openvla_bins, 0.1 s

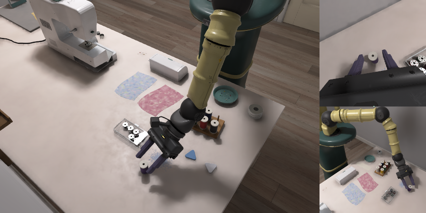R -45 175 796, -64 74 19, -54 -62 57, 54. Camera 1514, -4 -66 -75

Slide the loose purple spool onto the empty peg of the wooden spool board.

128 129 129 128 128 128 126
